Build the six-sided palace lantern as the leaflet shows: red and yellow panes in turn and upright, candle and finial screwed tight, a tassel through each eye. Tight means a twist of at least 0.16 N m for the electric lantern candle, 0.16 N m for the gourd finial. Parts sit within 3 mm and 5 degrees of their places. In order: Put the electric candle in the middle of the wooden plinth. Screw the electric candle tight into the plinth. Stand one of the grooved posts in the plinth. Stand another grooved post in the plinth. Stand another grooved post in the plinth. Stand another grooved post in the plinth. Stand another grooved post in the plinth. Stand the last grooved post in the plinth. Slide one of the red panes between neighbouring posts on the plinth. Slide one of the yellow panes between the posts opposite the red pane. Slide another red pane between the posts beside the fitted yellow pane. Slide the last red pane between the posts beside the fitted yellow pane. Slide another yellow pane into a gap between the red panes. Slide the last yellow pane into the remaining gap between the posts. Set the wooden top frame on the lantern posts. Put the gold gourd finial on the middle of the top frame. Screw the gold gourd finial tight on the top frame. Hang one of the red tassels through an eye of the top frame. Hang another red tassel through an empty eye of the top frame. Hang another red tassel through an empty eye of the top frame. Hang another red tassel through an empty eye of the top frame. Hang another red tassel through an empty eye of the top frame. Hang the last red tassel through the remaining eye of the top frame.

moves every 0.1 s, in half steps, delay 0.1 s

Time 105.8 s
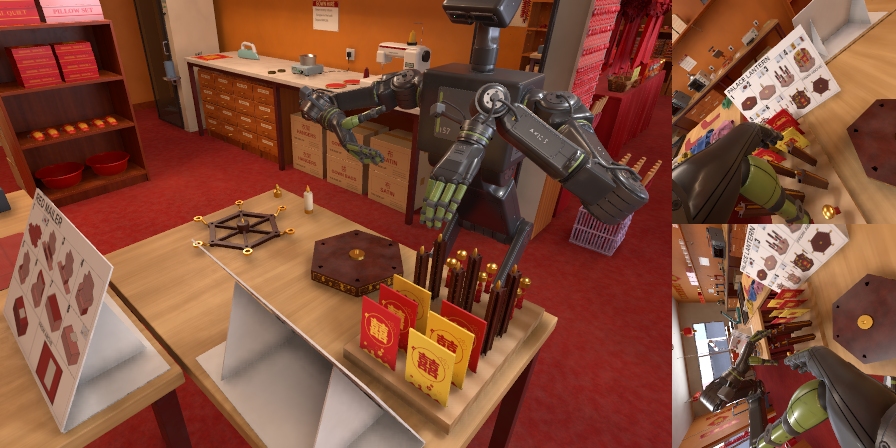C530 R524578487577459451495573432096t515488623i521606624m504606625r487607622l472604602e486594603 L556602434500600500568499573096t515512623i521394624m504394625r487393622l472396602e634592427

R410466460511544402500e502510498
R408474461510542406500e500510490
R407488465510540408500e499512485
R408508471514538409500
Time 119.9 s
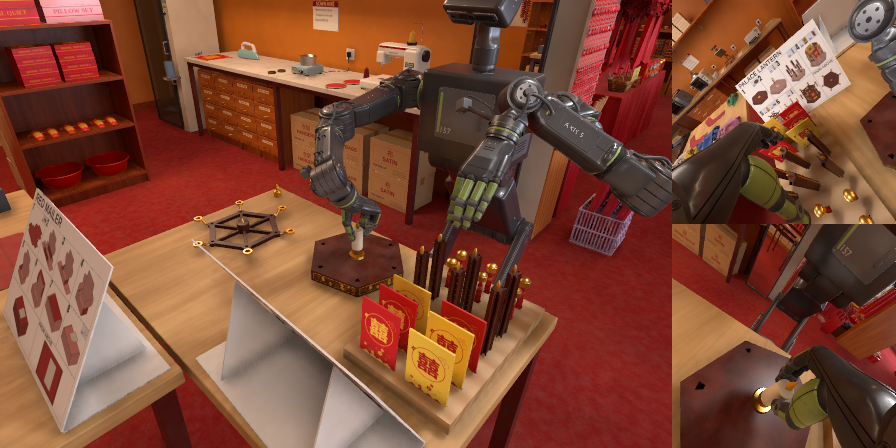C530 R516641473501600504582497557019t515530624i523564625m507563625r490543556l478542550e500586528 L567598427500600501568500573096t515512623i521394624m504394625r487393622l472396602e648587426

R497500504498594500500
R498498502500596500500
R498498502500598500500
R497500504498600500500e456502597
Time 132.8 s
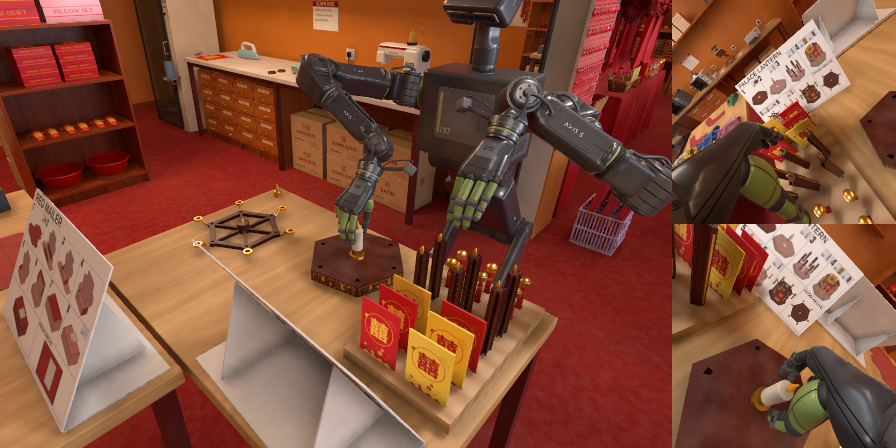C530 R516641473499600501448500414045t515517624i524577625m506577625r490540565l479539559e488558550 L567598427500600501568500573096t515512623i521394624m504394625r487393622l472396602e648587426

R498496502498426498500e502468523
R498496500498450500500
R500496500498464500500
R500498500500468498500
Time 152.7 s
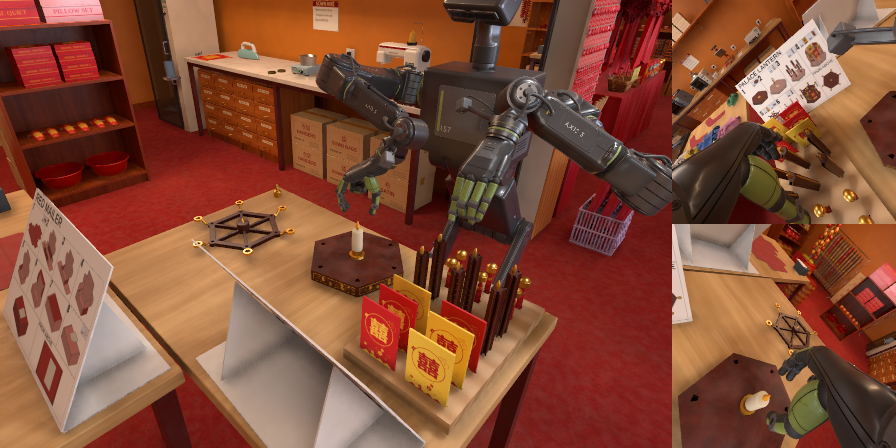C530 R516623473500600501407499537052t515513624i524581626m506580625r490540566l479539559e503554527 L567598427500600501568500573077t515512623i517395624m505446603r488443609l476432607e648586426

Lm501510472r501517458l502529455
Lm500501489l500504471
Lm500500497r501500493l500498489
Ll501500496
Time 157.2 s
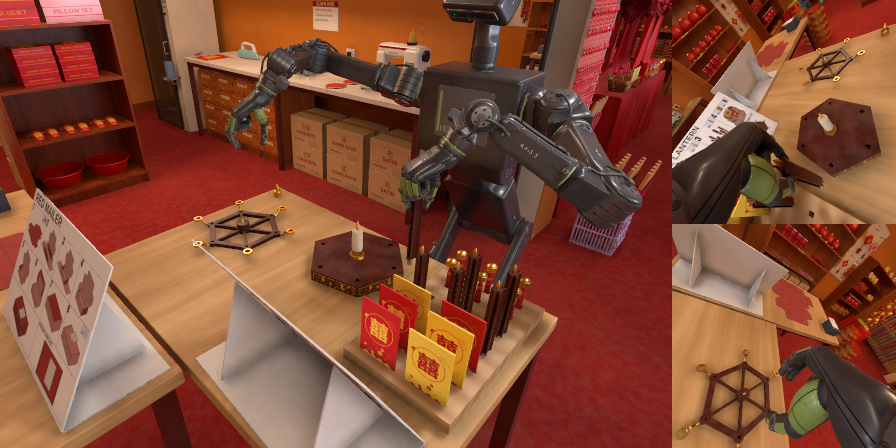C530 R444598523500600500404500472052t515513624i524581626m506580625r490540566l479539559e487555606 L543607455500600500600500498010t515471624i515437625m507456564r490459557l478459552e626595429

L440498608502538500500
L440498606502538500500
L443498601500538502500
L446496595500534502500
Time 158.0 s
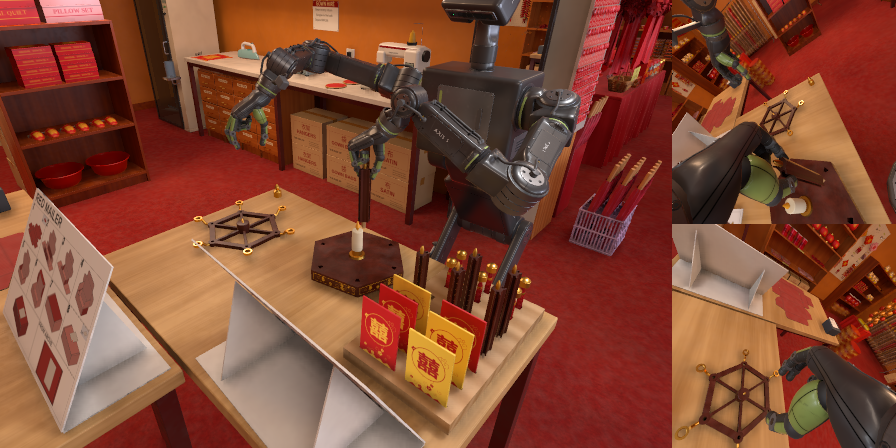C530 R444598523500600500404500472052t515513624i524581626m506580625r490540566l479539559e487555605 L519607494501600500587499451010t515471624i515437625m507455562r490458556l478458551e593594443

L493524517
L498534508502502500500
L504526501
L504508499500500502500
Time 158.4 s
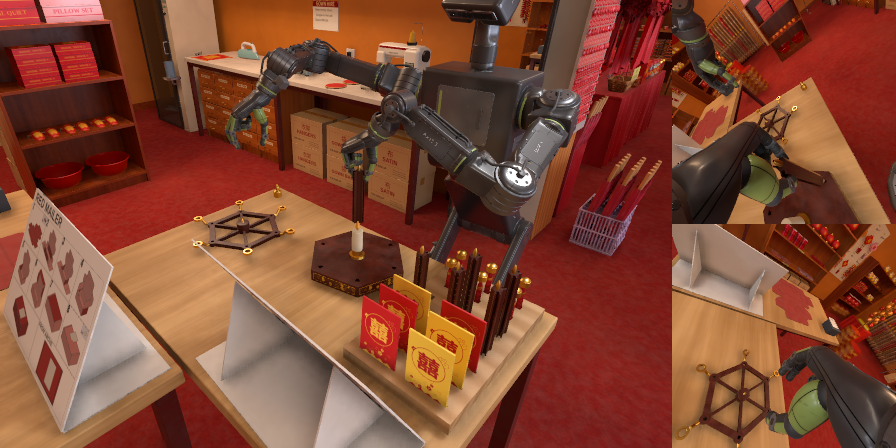C530 R444598523500600500404500472052t515513624i524581626m506580625r490540566l479539559e487555605 L517614497501600501585499447010t515471624i515437625m507455562r490458556l478458551e592598444

hold
hold
L500500500502498500500
L498504500502496498500
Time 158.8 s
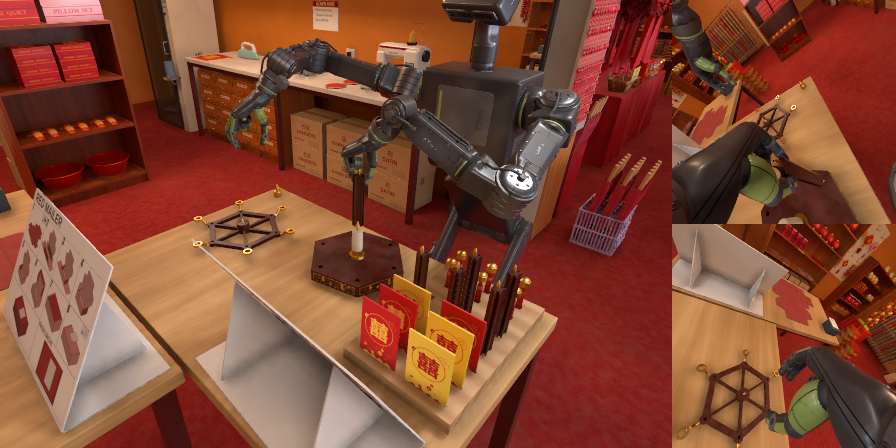C530 R444598523500600500404500472052t515513624i524581626m506580625r490540566l479539559e487555605 L517614497500600500585500447010t515471624i515437625m507455562r490458556l478458551e592598444

hold
hold
hold
hold
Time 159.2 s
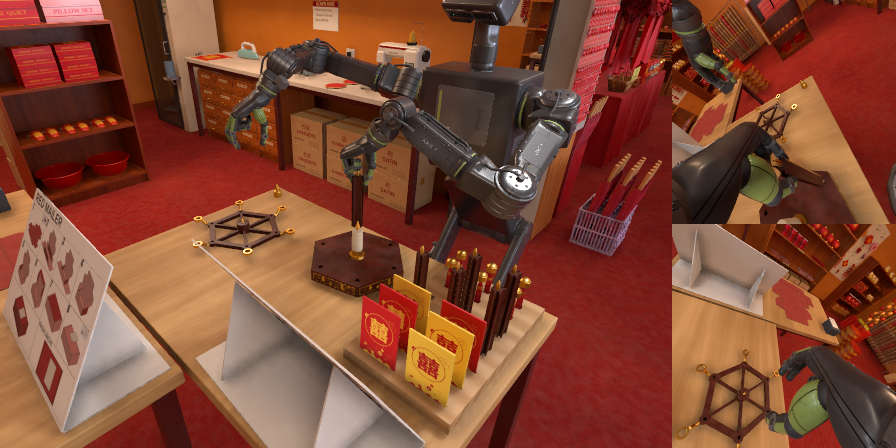C530 R444598523500600500404500472052t515513624i524581626m506580625r490540566l479539559e487555605 L517615497501600501586500449010t515471624i515437625m507455562r490458556l478458551e592598444

hold
hold
L504496499
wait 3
L502500500
L502504500
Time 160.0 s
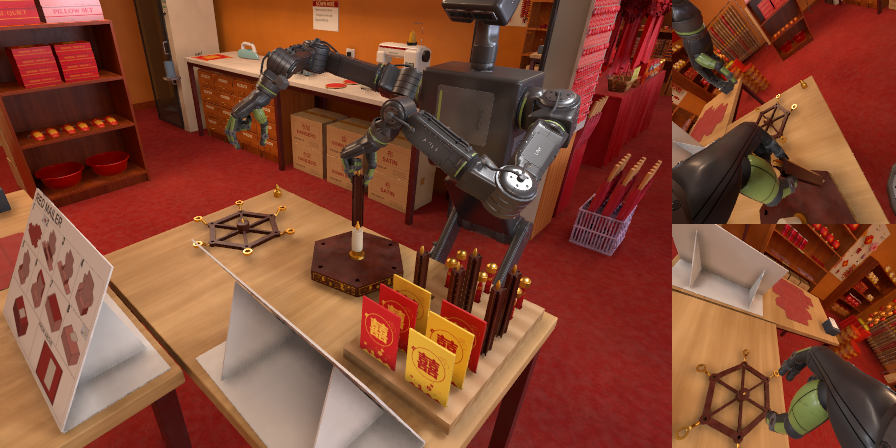C530 R444598523500600500404500472052t515513624i524581626m506580625r490540566l479539559e487555605 L517615497501600501586500449010t515471624i515437625m507455562r490458556l478458551e592598444

L502506500t502487496r500499500
L502506500
L502508500
L502508500
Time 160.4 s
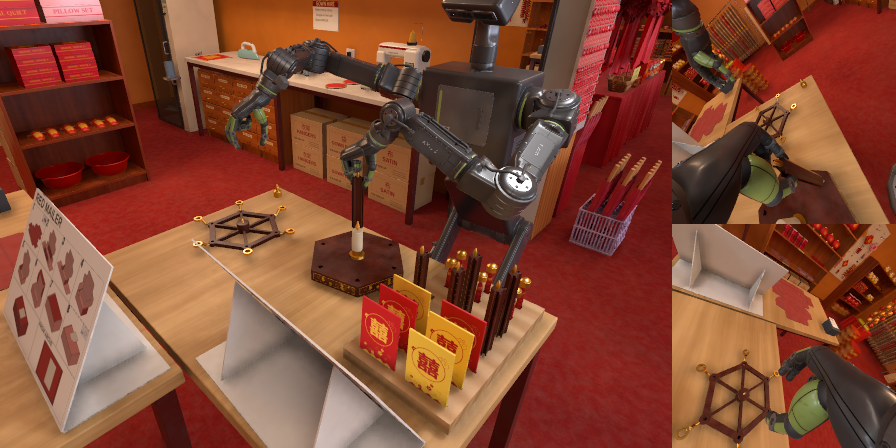C530 R444598523500600500404500472052t515513624i524581626m506580625r490540566l479539559e487555605 L517616497501600501586500449010t516471624i515437625m507455562r490457556l478458551e593599444

L502508500e502500498
L504508501
L504508501
L504510501
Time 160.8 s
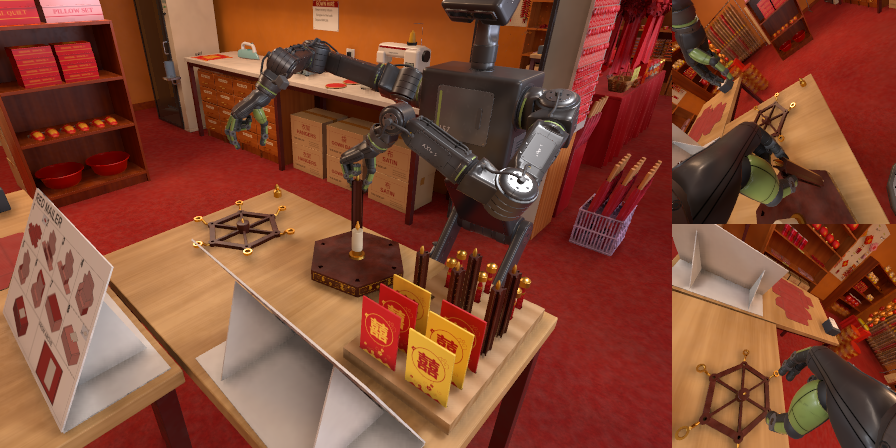C530 R444598523500600500404500472052t515513624i524581626m506580625r490540566l479539559e487554605 L517619497501600501586500449010t516471624i515437625m507455562r490457556l478458551e593600444

L504510501
L504508501500498502500
L504508501
hold
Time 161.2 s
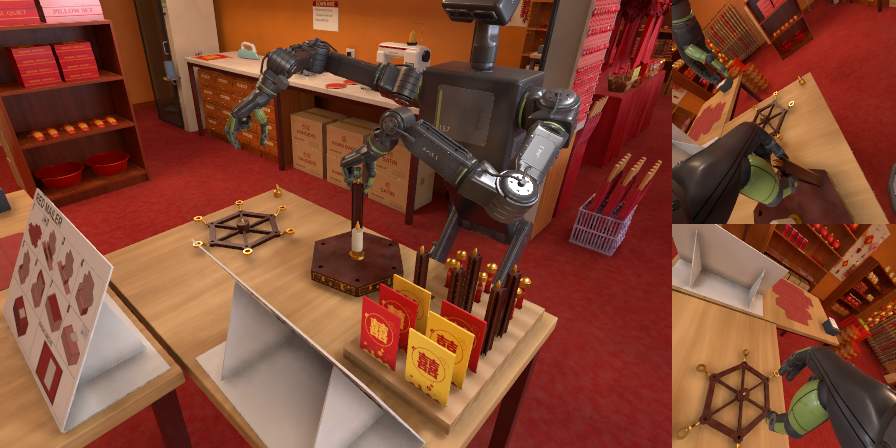C530 R444598523500600500404500472052t515513624i524581626m506580625r490540566l479539559e487554605 L517621497501600501586500449010t516471624i515437625m507455562r490457556l478458551e594601444

L502500498
hold
hold
L504498501t501490497i502510497
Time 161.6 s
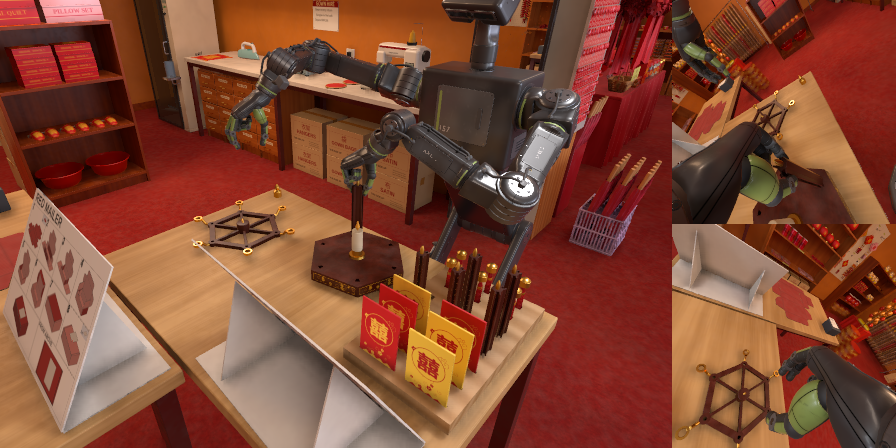C530 R444598523500600500404500472052t515513624i524581626m506580625r490540566l479539559e487555605 L517622497500600501586500450010t516471624i515437625m507455562r490457556l478458551e594602444

L504500501t500496499i500504499
L504498501t500501500i500499500
L502492500t500503500i500497500
L502468498t500505500i500495500
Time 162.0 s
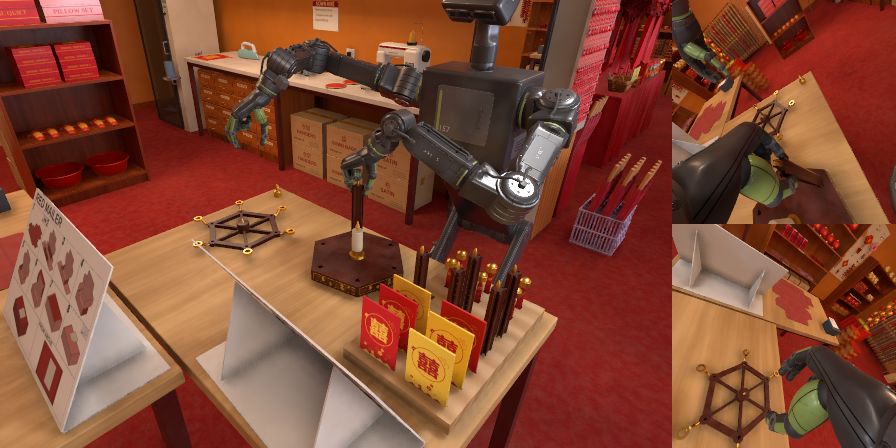C530 R444598523500600500404500472052t515513624i524581626m506580625r490540566l479539559e487555605 L517621497500600501586500450013t516473624i515435625m507455562r490457556l478458551e594601444

L504442499t500509500i500491500m500501505r500501504l500500502
L507432493t500506500m500501506l501502505
L516436483500502500500m500500506r500503504l501503506
L530456461500504500500i500499500m500500506r500501505l500501503
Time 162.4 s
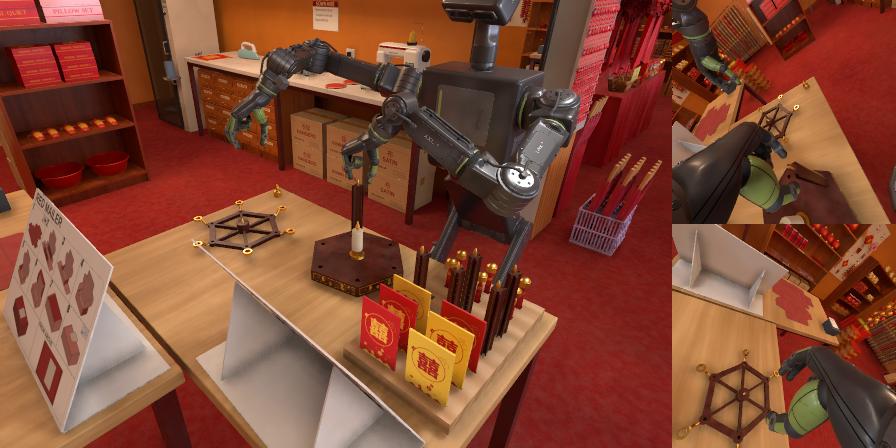C530 R444598523500600500404500472052t515513624i524581626m506580625r490540566l479539559e487554605 L517610496500600501586500449024t515480624i515427625m507456567r490458560l478459554e593596443

L543476439500506500500m500500505r500501505l500500502
L557490418500508500500m500501504r500499503l500500502
L566496403500508500500r500500502
L571500398500508500500
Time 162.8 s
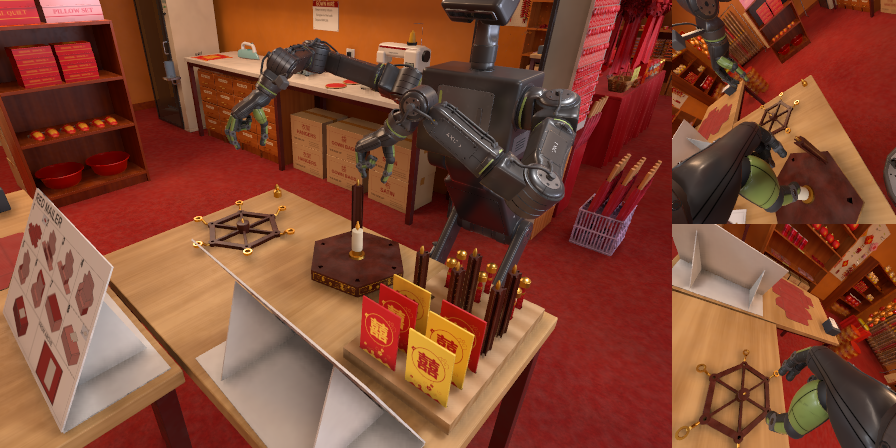C530 R444598523500600500404500472052t515513624i524581626m506580625r490540566l479539559e487554605 L529606479499600501583501445024t515480624i515426625m507457573r490459565l478460558e606595435

L573500398500510498500m500500501l501500501
L573500398500510498500r500500501
L571498398498510500500
L572500396498508500500l500501501
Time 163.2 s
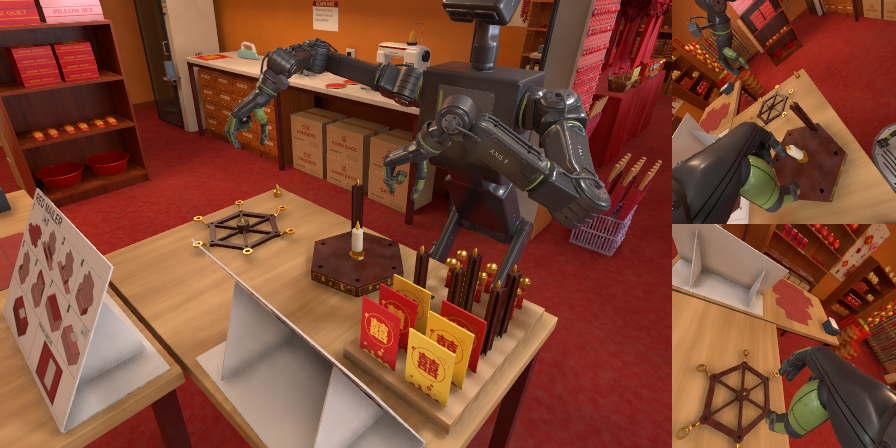C530 R444598523500600500404500472052t515513624i524581626m506580625r490540566l479539559e487555606 L544606457499600501579501439024t515480624i515426625m507457574r490460566l479460559e625596429

L572500396500508498500
L572500396500510498500
L572498396500510500500
L569498401498508500500
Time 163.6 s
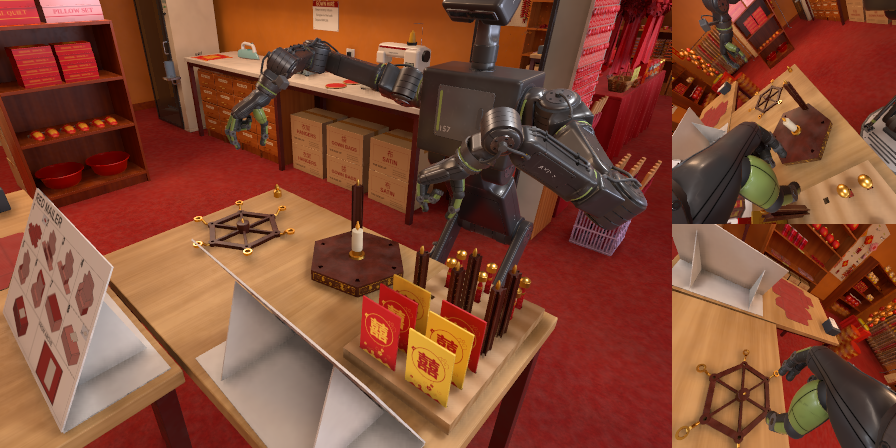C530 R444598523500600500404500472052t515513624i524581626m506580625r490540566l479539559e487555606 L559606435499600501575502434024t515480624i515426625m507457574r490460566l479461560e639595427

L565502409498508500500
L551516431
L536532452500504498500
L520552473500504498500
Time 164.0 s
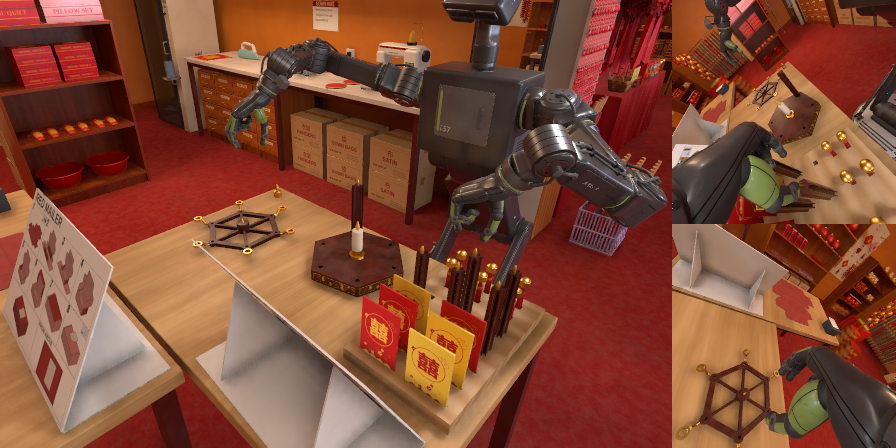C530 R444598523500600500404500472052t515513624i524581626m506580625r490540566l479539559e487555606 L569608420499600501572502431024t515480624i515426625m507457574r490460566l479461560e644593427

L508562489e515514505
L504556499e515518507
L504542501e509516506
L502524502
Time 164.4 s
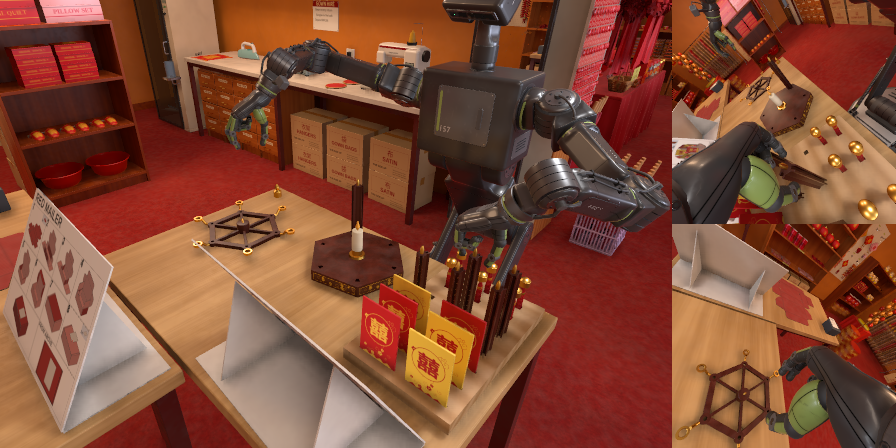C530 R444598523500600500404500472052t515513624i524581626m506580625r490540566l479539559e487555606 L571621417499600501571501430024t515480624i515426625m507457574r490460566l479461560e648598429

hold
hold
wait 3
L500498502
hold
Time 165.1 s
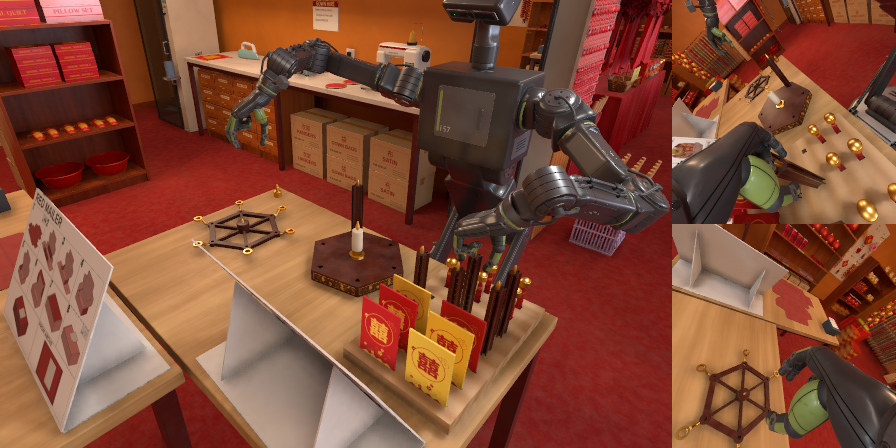C530 R444598523500600500404500472052t515513624i524581626m506580625r490540566l479539559e487555606 L571622417499600501572501430024t515480624i515426625m507457574r490460566l479461560e648598429

hold
hold
Lt499489500i500511500
hold
Lt500489500i501512500
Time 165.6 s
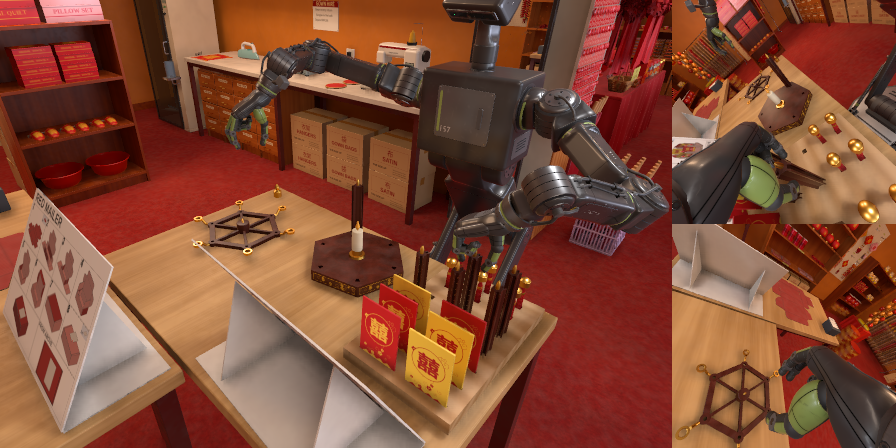C530 R444598523500600500404500472052t515513624i524581626m506580625r490540566l479539559e487555606 L570622417499600501572501430016t515475624i515431625m507457574r490460566l479461560e648598429

Lt500491500i500505500
L502494502t500498500i500505500
L502488502t500500499i500504499
L502468500t501496498i502510497m500500498r500500498l500499498
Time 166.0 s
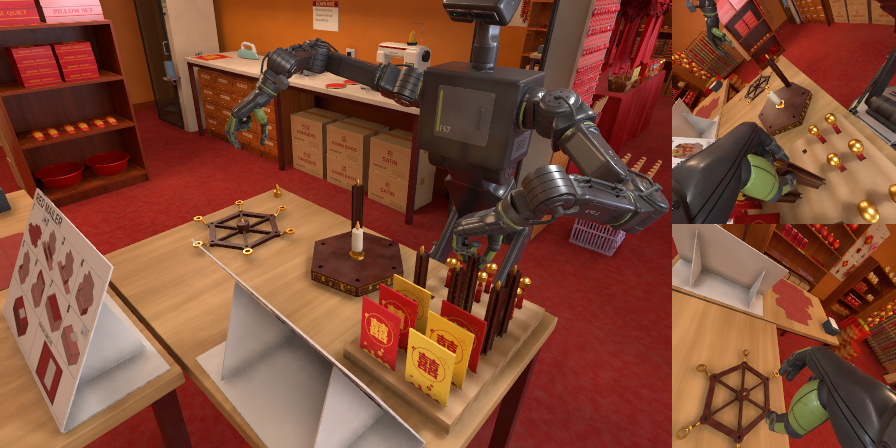C530 R444598523500600500404500472052t515513624i524581626m506580625r490540566l479539559e487555606 L570622417499600501572501430006t515468625i515438626m507457574r490460566l479461560e648598429

L502446500498500500500t501488496i502513495m500500497r500500497l501500497
L500434502t502487496m500500497l501499497
L495436507t502486496i502512496m500500497r500500497l501499497
L483456515500498500500m500500497r500500497
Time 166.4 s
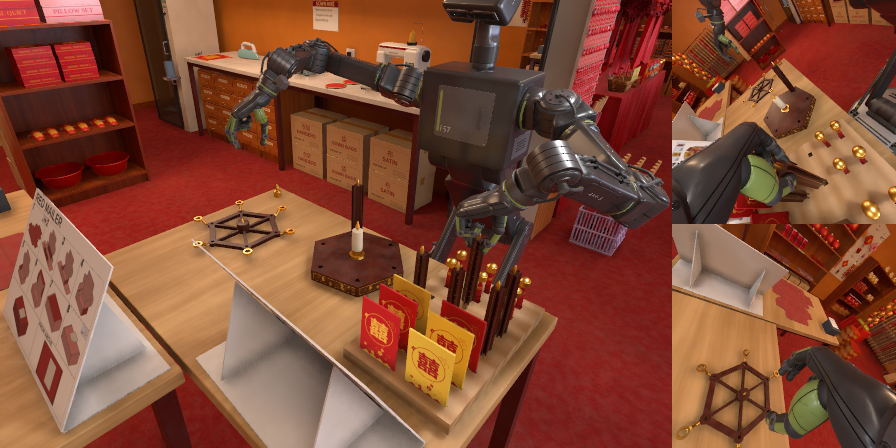C530 R444598523500600500404500472052t515513624i524581626m506580625r490540566l479539559e487555606 L570609418499600500572500430005t515469624i516441625m507456571r490460563l479460556e645593427

L469478524m500500497r500500497l500500498
L452492537500496500500m500500497r500500497l500500498
L437496549500494500500
L423498560500494500500m500500497r500499497l500499498
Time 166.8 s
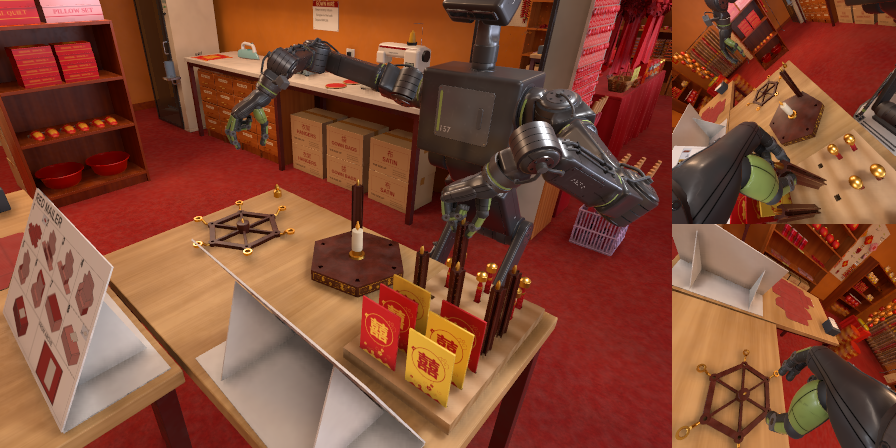C530 R444598523500600500404500472052t515513624i524581626m506580625r490540566l479539559e487555606 L562607423500600500573500432005t515468624i516441625m507456568r490460560l479460554e640593427

L411496570500494502500
L404496575500492502500m500500497l500499498e425496508
L401496576500492502500r499499498
L403498577500492502500
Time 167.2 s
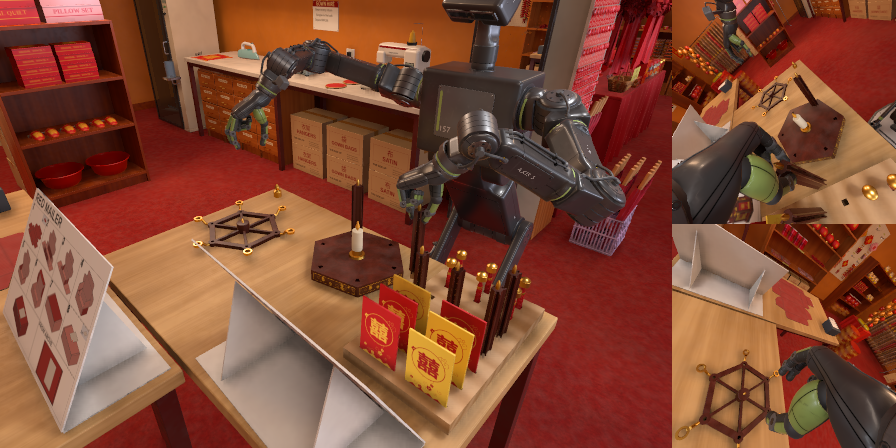C530 R444598523500600500404500472052t515513624i524581626m506580625r490540566l479539559e487555606 L539607440500600500577500436005t515468624i516440625m507456564r490459557l478459552e621593429

L403498577500492502500m500499499r499499499
L401496576500494502500
L401496576500494500500
L407496579500492502500
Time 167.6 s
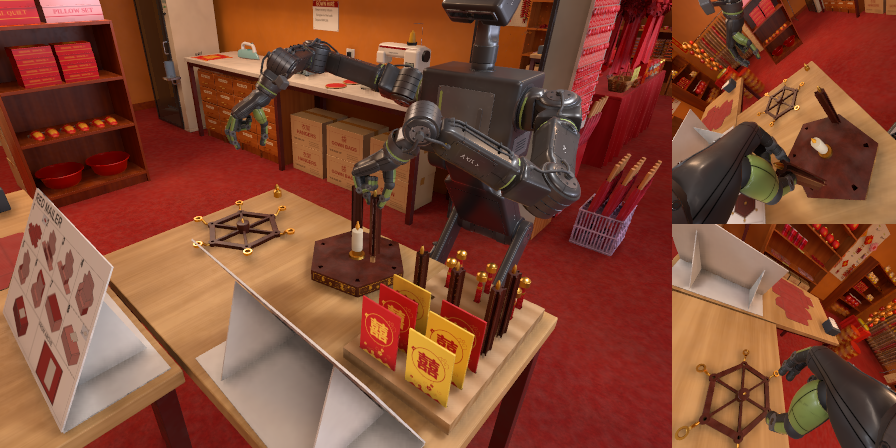C530 R444598523500600500404500472052t515513624i524581626m506580625r490540566l479539559e487555606 L521607454500600500580500439005t515468624i516440625m507455563r490458556l478459551e607592434

L412498582500492502500
L422498584500492502500
L433498582500492502500
L449496571500494502500e451484541
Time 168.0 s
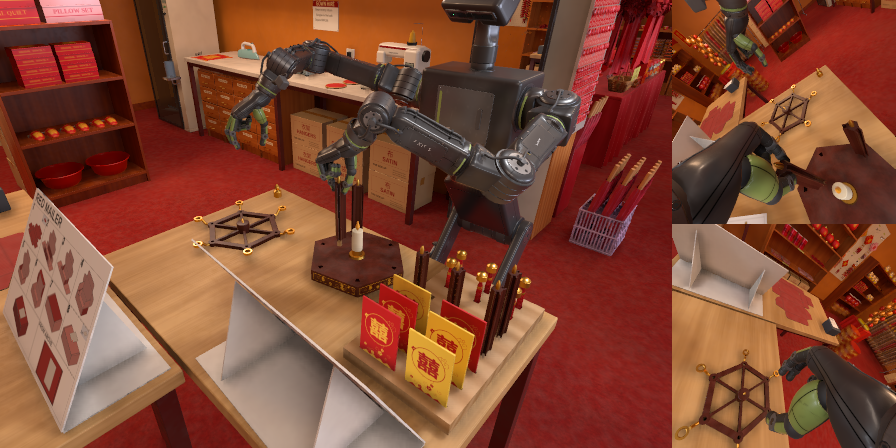C530 R444598523500600500404500472052t515513624i524581626m506580625r490540566l479539559e487555606 L500607474501600500583499445005t515468624i516440625m507455563r490458556l478459551e586588447

L464498560502496502500e461484533
L477504546
L487512532500498502500e487498514
L497526516e498500502
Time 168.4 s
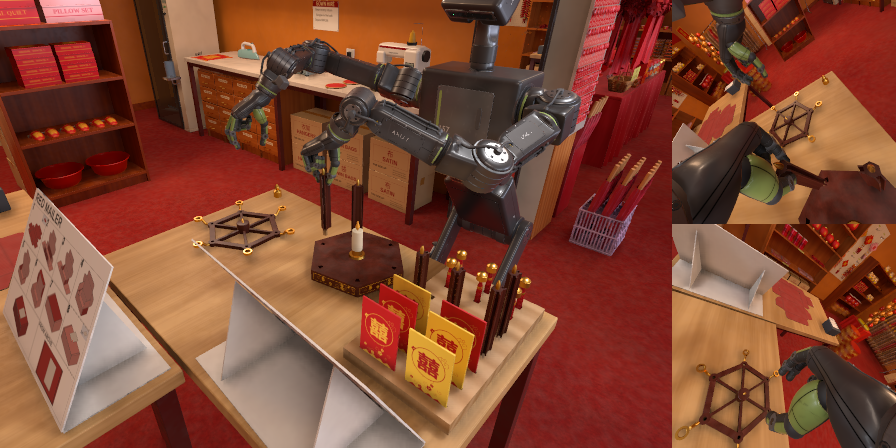C530 R444598523500600500404500472052t515513624i524581626m506580625r490540566l479539559e487555605 L493608485500600500585500447005t515468624i516440625m507455563r490458556l478459551e580586452

L501536506e505506497
L504526501e502512500
L504508501e500506502
hold
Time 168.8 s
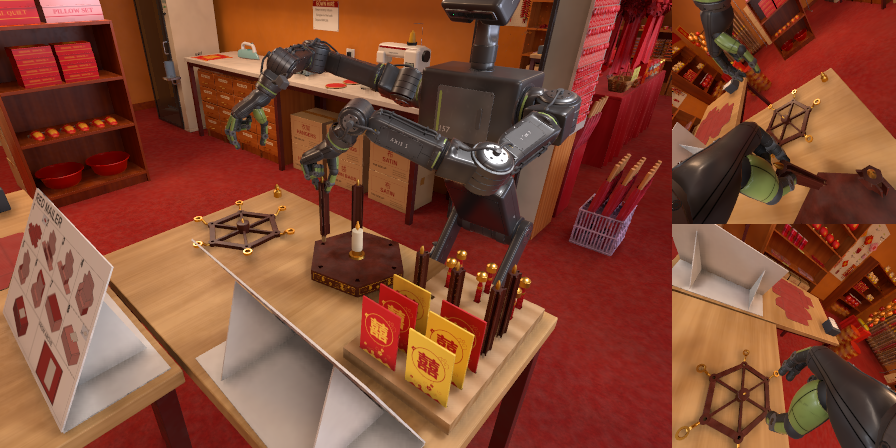C530 R444598523500600500404500472052t515513624i524581626m506580625r490540566l479539559e487554605 L493614486500600500585500447005t515468624i516440625m507455563r490458556l478459551e581588451

hold
hold
hold
L504498499
L505498497
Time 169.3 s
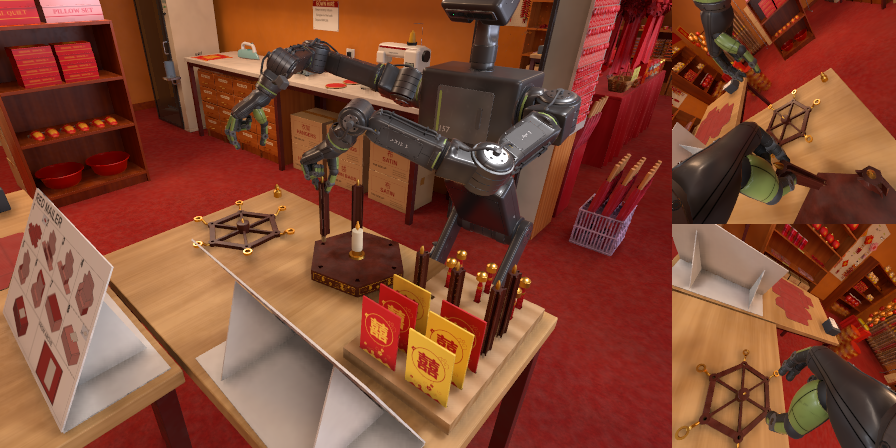C530 R444598523500600500404500472052t515513624i524581626m506580625r490540566l479539559e487555606 L493614486500600500585500447005t515468624i516440625m507455563r490458556l478459551e581588451

hold
hold
hold
L502500502502498500500
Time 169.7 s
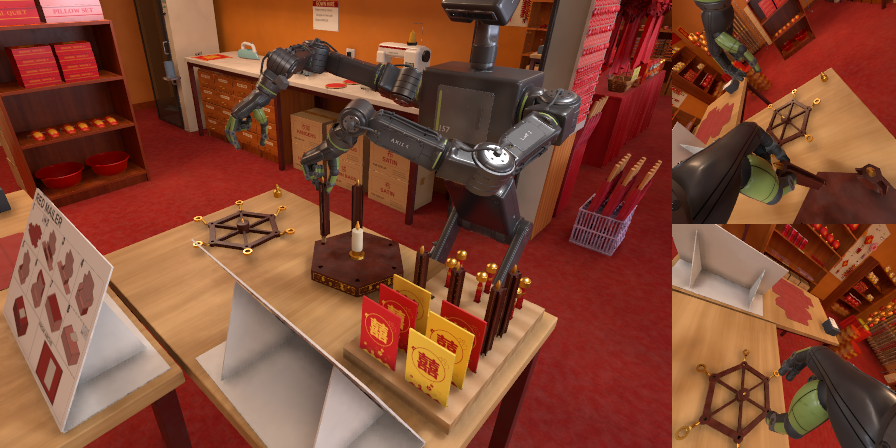C530 R444598523500600500404500472052t515513624i524581626m506580625r490540566l479539559e487555605 L493614485500600500585500447005t515468624i516440625m507455563r490458556l478459551e581588451

L502502502502496500500
hold
hold
hold
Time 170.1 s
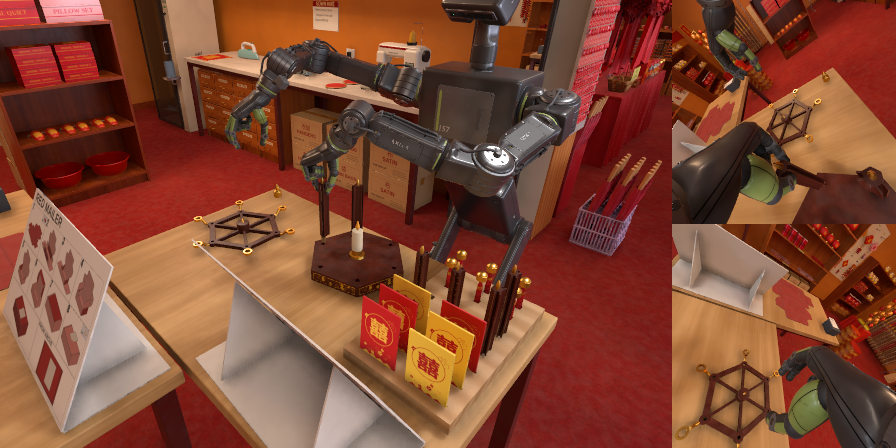C530 R444598523500600500404500472052t515513624i524581626m506580625r490540566l479539559e487555605 L493614486500600501586501448005t515468624i516440625m507455563r490458556l478459551e582588451

L502500500
L502502500
L502504500
L502506500
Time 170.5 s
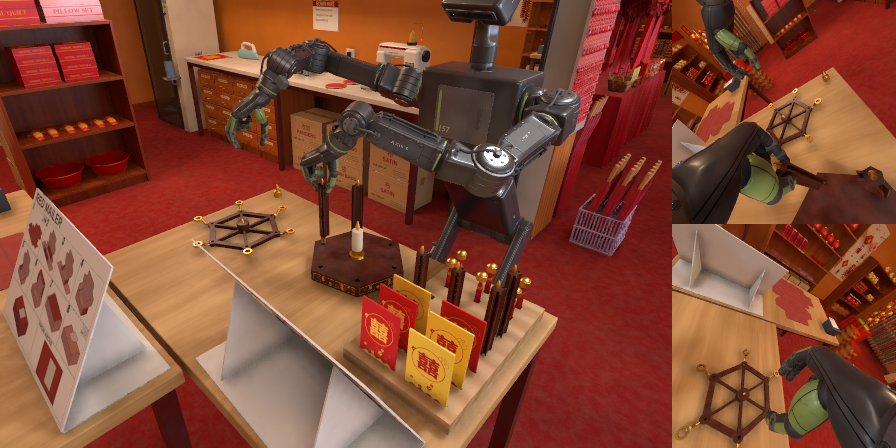C530 R444598523500600500404500472052t515513624i524581626m506580625r490540566l479539559e487555605 L493615486500600501586501448005t515468624i516440625m507455563r490458556l478459551e581589451

L502508500
L504508501
L504508501
L504508499
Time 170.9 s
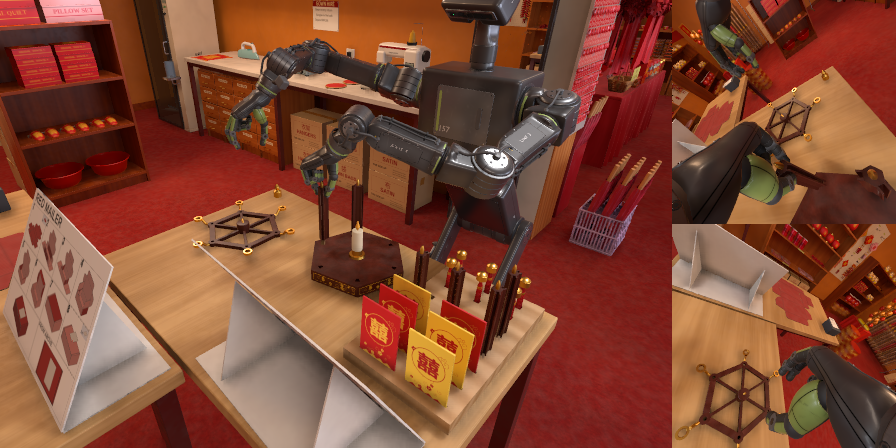C530 R444598523500600500404500472052t515513624i524581626m506580625r490540566l479539559e487555605 L493618486500600501586501448006t515468624i516440625m507455563r490458556l478459551e582590451

L504508499
L504508499
L504508501502500502500
L504510501
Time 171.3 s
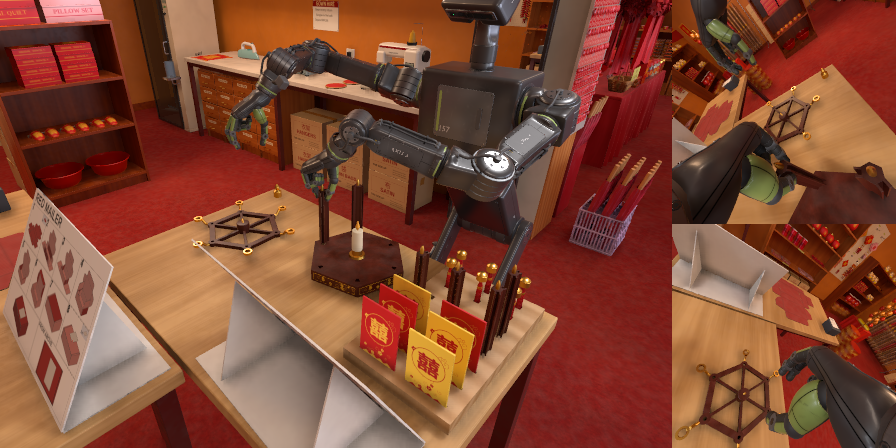C530 R444598523500600500404500472052t515513624i524581626m506580625r490540566l479539559e487555605 L493620485500600501586501448006t515468624i516440625m507455563r490458556l478459551e582591451

L504508501
hold
L502500500
hold
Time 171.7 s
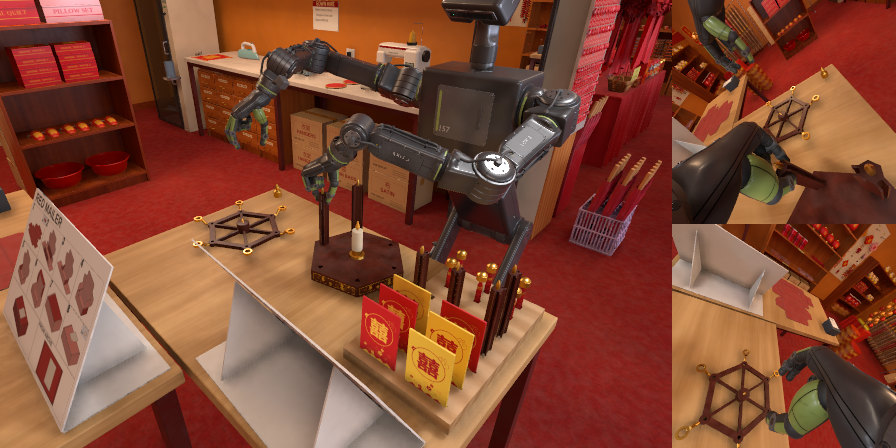C530 R444598523500600500404500472052t515513624i524581626m506580625r490540566l479539559e487555605 L493621485499600502586502448005t515468624i516440625m507455563r490458556l478459551e583593451

hold
Lt502489497i501510497
L504500501t501496499i501504499
Lt500501500i500499500
L504492499t500503500i500497500
